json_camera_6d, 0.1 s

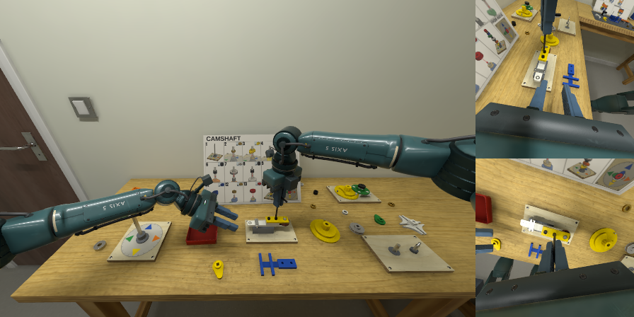R 129 138 502, 0 89 45, 86 -23 45, 4. L -13 190 477, 85 47 25, 1 46 -89, 30. Base. Camera 1312, 0 -89 -46
{"right": {"position": [0.129, 0.138, 0.502], "rotation": [-0.507, -0.390, 0.768, 0.862, -0.231, 0.451], "gripper": 0.004}, "left": {"position": [-0.013, 0.190, 0.477], "rotation": [0.530, -0.755, -0.386, 0.010, 0.461, -0.887], "gripper": 0.030}, "base": [0.000, 0.000, 0.000]}

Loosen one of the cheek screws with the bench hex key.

{"right": {"position": [0.128, 0.135, 0.501], "rotation": [-0.507, -0.373, 0.777, 0.862, -0.230, 0.452], "gripper": 0.000}, "left": {"position": [-0.013, 0.190, 0.477], "rotation": [0.530, -0.755, -0.386, 0.010, 0.461, -0.887], "gripper": 0.030}, "base": [0.000, 0.000, 0.000]}
